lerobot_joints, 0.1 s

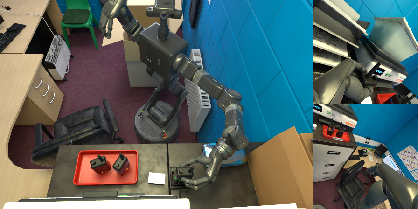R joints 154 5 -79 56 -73 115 -122, 303 11 261, 0 0 -100, 100 0 0, 96, tips 15 -12 123, 21 106 124, 4 106 125, -13 107 122, -28 104 102. L joints -44 105 73 57 121 -46 46, 537 601 141, 72 -65 -25, -68 -73 -6, 28, tips 16 -24 124, 22 -67 125, 4 -67 125, -13 -67 121, -27 -66 109. Torso joints 396. Camera 705 613 796, -39 -35 -85, -69 72 2
{"right_j1.pos": 153.9, "right_j2.pos": 4.6, "right_j3.pos": -78.5, "right_j4.pos": 56.4, "right_j5.pos": -73.5, "right_j6.pos": 115.1, "right_j7.pos": -121.8, "right_grip.pos": 100, "right_thumb_x.pos": 14.9, "right_thumb_y.pos": -11.9, "right_thumb_z.pos": 123.1, "right_index_x.pos": 21.1, "right_index_y.pos": 105.6, "right_index_z.pos": 124.2, "right_middle_x.pos": 3.9, "right_middle_y.pos": 106.2, "right_middle_z.pos": 125.3, "right_ring_x.pos": -12.6, "right_ring_y.pos": 106.7, "right_ring_z.pos": 121.6, "right_little_x.pos": -28.2, "right_little_y.pos": 104.3, "right_little_z.pos": 102.2, "left_j1.pos": -43.9, "left_j2.pos": 104.5, "left_j3.pos": 73.1, "left_j4.pos": 57.4, "left_j5.pos": 120.5, "left_j6.pos": -46.2, "left_j7.pos": 46.1, "left_grip.pos": 29, "left_thumb_x.pos": 16.1, "left_thumb_y.pos": -24.1, "left_thumb_z.pos": 124.2, "left_index_x.pos": 21.8, "left_index_y.pos": -67.1, "left_index_z.pos": 125.0, "left_middle_x.pos": 3.7, "left_middle_y.pos": -67.1, "left_middle_z.pos": 124.6, "left_ring_x.pos": -12.7, "left_ring_y.pos": -66.5, "left_ring_z.pos": 121.0, "left_little_x.pos": -26.8, "left_little_y.pos": -66.2, "left_little_z.pos": 108.9, "t1.pos": 395.8}

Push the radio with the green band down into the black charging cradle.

{"right_j1.pos": 153.9, "right_j2.pos": 4.6, "right_j3.pos": -78.5, "right_j4.pos": 56.4, "right_j5.pos": -73.5, "right_j6.pos": 115.1, "right_j7.pos": -121.7, "right_grip.pos": 100, "right_thumb_x.pos": 14.9, "right_thumb_y.pos": -11.9, "right_thumb_z.pos": 123.1, "right_index_x.pos": 21.1, "right_index_y.pos": 105.6, "right_index_z.pos": 124.3, "right_middle_x.pos": 3.9, "right_middle_y.pos": 106.2, "right_middle_z.pos": 125.3, "right_ring_x.pos": -12.6, "right_ring_y.pos": 106.7, "right_ring_z.pos": 121.6, "right_little_x.pos": -28.2, "right_little_y.pos": 104.3, "right_little_z.pos": 102.2, "left_j1.pos": -44.8, "left_j2.pos": 103.5, "left_j3.pos": 73.0, "left_j4.pos": 58.3, "left_j5.pos": 121.6, "left_j6.pos": -45.4, "left_j7.pos": 45.1, "left_grip.pos": 14, "left_thumb_x.pos": 17.8, "left_thumb_y.pos": -56.9, "left_thumb_z.pos": 111.7, "left_index_x.pos": 20.7, "left_index_y.pos": -47.4, "left_index_z.pos": 118.3, "left_middle_x.pos": 4.0, "left_middle_y.pos": -60.0, "left_middle_z.pos": 122.4, "left_ring_x.pos": -11.9, "left_ring_y.pos": -62.0, "left_ring_z.pos": 119.6, "left_little_x.pos": -26.1, "left_little_y.pos": -64.9, "left_little_z.pos": 108.7, "t1.pos": 395.8}
